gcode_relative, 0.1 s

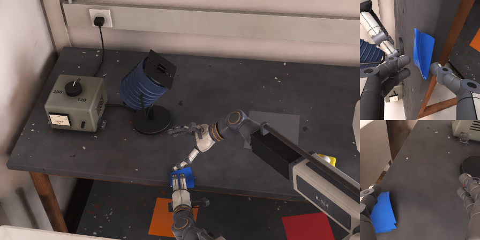R 747 -22 53, 51 69 -51, 84 -52 14, 121, tips 0 -70 145, 12 68 147, -12 68 147. L 643 35 17, 82 -46 -35, -30 17 -94, 30, tips 0 24 146, 12 -23 147, -12 -23 147. Camera -282 581 1453, 59 -36 -73, -57 -82 -6

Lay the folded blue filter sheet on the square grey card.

T1 G91 G1 X0.2 Y-0.3 Z2.8 A0.0 B0.0 C0.0 S120.3
T2 G91 G1 X0.0 Y0.0 Z0.0 A0.0 B0.0 C0.0 S29.7
